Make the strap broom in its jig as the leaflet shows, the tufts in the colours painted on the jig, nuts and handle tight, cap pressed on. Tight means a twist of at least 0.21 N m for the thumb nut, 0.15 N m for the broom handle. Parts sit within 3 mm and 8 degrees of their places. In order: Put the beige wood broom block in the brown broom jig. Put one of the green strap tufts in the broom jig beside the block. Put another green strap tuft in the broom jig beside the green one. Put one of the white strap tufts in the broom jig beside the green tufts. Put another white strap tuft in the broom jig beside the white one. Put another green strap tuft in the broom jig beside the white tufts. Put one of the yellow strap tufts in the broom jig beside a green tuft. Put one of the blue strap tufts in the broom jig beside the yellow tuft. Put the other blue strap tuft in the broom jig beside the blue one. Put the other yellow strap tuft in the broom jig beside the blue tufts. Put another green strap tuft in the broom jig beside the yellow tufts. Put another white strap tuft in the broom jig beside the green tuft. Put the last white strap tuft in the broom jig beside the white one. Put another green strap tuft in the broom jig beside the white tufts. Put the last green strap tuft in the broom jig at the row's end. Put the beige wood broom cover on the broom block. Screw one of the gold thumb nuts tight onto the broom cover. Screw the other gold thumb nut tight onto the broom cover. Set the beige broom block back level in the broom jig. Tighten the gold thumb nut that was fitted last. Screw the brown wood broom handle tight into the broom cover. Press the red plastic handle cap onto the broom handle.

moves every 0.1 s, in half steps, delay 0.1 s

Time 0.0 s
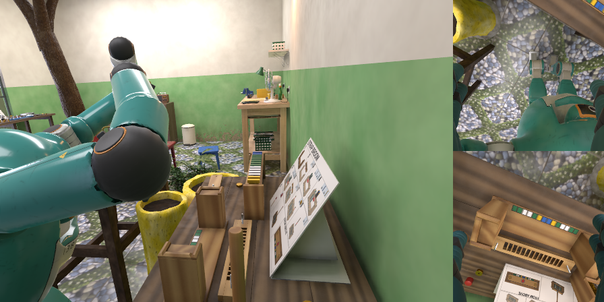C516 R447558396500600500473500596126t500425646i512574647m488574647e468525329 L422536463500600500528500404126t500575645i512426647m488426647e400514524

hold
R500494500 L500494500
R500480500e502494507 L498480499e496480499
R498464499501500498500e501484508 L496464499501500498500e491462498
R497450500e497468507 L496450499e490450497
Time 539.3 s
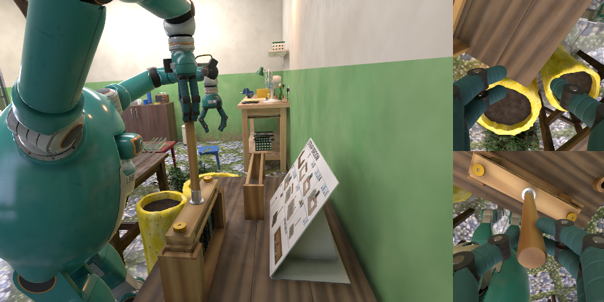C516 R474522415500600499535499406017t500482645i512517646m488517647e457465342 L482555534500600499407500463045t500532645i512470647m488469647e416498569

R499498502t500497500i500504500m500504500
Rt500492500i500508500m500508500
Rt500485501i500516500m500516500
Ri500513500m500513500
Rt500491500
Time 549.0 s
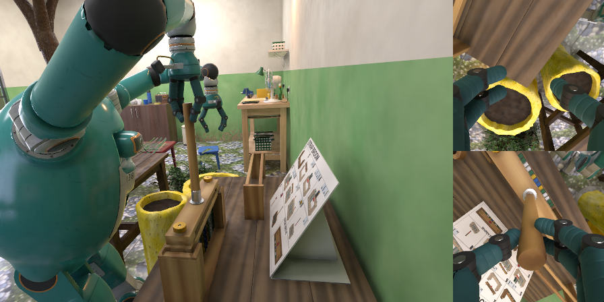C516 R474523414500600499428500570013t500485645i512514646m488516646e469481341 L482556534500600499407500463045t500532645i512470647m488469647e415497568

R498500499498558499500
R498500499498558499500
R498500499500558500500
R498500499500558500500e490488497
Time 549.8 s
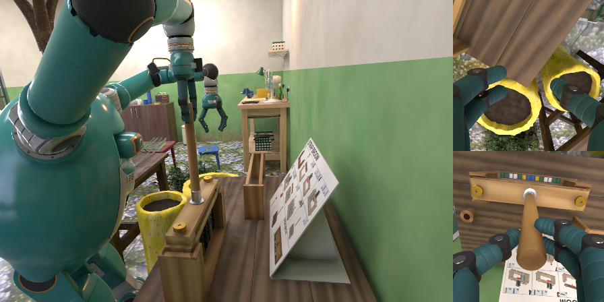C516 R474523413500600499512501599013t500485645i512514646m488516646e466476340 L482555534500600499407500463045t500532645i512470647m488469647e415498568

R500500500500556500500e490488500
R497500500500558500500
R497500500500558500500
R500500500500558500500
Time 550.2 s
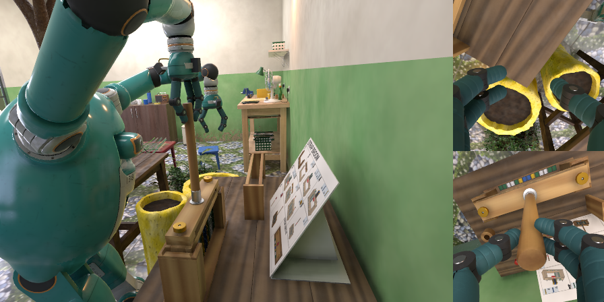C516 R473523414500600499547501588013t500485645i512514646m488516646e464475340 L482555534500600499407500463045t500532645i512470647m488469647e416498568

R500502500500558500500
R499502502500558500500t500524488i500483493m500478490
R499502502500558500500e489488501
R500502500500558500500
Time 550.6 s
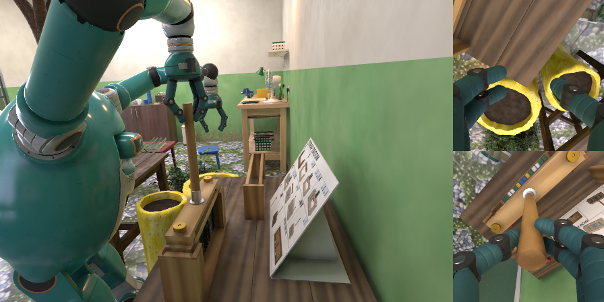C516 R473523414500600500583500556013t500485645i512514646m488516646e463472341 L483555534500600499407500463045t500532645i512470647m488469647e416498569

R500502500500558500500
R500502500500558500500
R500502500500556500500
R500502500500556500500
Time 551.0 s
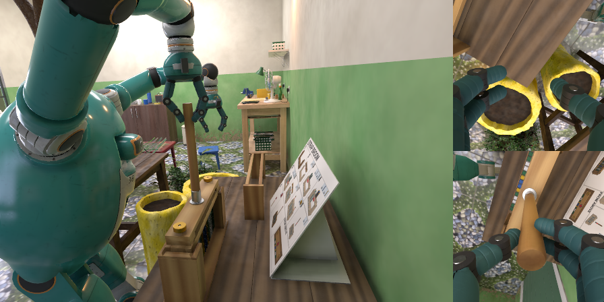C516 R473523414500600500599500517013t500485645i512514646m488516646e461471341 L482555534500600499407500463045t500532645i512470647m488469647e416498569

R500502500500558500500e490486502
R500502500500558500500
R500502500500558500500
R500502500500558500500
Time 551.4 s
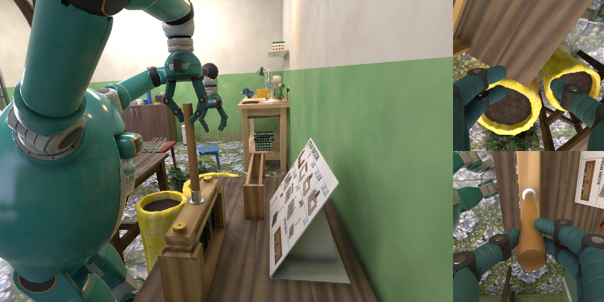C516 R473523414500600500598500480013t500485645i512514646m488516646e460469341 L482555534500600499407500463045t500532645i512470647m488469647e415498568

R500500500500558500500
R500500500500558500500
R499500502500558500500
R500500500500558500500e502500501
